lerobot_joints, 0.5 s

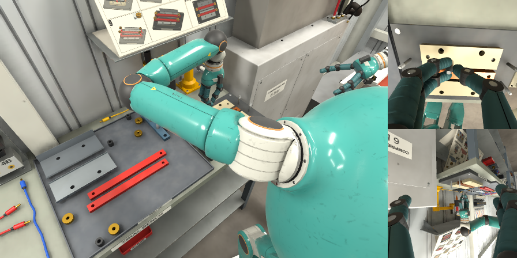R joints 13 58 26 119 110 -80 -138, 398 -284 151, 26 79 -56, -95 31 0, 126, tips 0 -75 146, 12 74 147, -12 74 147. L joints 90 62 -59 109 -93 95 -2, 476 172 105, 0 0 -100, 37 -93 0, 0, tips 0 8 145, 12 -9 146, -12 -8 146. Torso joints 416. Base. Camera -146 431 683, 64 -20 -74, -29 -96 0
{"right_j1.pos": 13.1, "right_j2.pos": 58.2, "right_j3.pos": 26.5, "right_j4.pos": 119.1, "right_j5.pos": 109.9, "right_j6.pos": -80.1, "right_j7.pos": -138.0, "right_grip.pos": 100, "right_thumb_x.pos": 0.0, "right_thumb_y.pos": -74.9, "right_thumb_z.pos": 145.6, "right_index_x.pos": 11.5, "right_index_y.pos": 73.7, "right_index_z.pos": 146.7, "right_middle_x.pos": -11.5, "right_middle_y.pos": 73.7, "right_middle_z.pos": 146.7, "left_j1.pos": 90.0, "left_j2.pos": 62.1, "left_j3.pos": -58.6, "left_j4.pos": 109.4, "left_j5.pos": -92.7, "left_j6.pos": 95.0, "left_j7.pos": -1.5, "left_grip.pos": 0, "left_thumb_x.pos": 0.0, "left_thumb_y.pos": 8.4, "left_thumb_z.pos": 144.9, "left_index_x.pos": 11.5, "left_index_y.pos": -8.8, "left_index_z.pos": 146.3, "left_middle_x.pos": -11.5, "left_middle_y.pos": -8.1, "left_middle_z.pos": 146.0, "t1.pos": 416.3, "forward.pos": 0.0, "left.pos": 0.0, "turn_left.pos": 0.0}

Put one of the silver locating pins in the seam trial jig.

{"right_j1.pos": 13.1, "right_j2.pos": 58.1, "right_j3.pos": 26.5, "right_j4.pos": 119.1, "right_j5.pos": 109.9, "right_j6.pos": -80.1, "right_j7.pos": -138.1, "right_grip.pos": 100, "right_thumb_x.pos": 0.0, "right_thumb_y.pos": -74.9, "right_thumb_z.pos": 145.6, "right_index_x.pos": 11.5, "right_index_y.pos": 73.6, "right_index_z.pos": 146.8, "right_middle_x.pos": -11.5, "right_middle_y.pos": 73.6, "right_middle_z.pos": 146.8, "left_j1.pos": 93.7, "left_j2.pos": 52.4, "left_j3.pos": -60.8, "left_j4.pos": 99.9, "left_j5.pos": -95.3, "left_j6.pos": 95.7, "left_j7.pos": -1.3, "left_grip.pos": 0, "left_thumb_x.pos": 0.0, "left_thumb_y.pos": 4.3, "left_thumb_z.pos": 143.2, "left_index_x.pos": 11.5, "left_index_y.pos": -5.7, "left_index_z.pos": 144.7, "left_middle_x.pos": -11.5, "left_middle_y.pos": -6.1, "left_middle_z.pos": 145.4, "t1.pos": 416.4, "forward.pos": 0.1, "left.pos": 0.0, "turn_left.pos": 0.0}
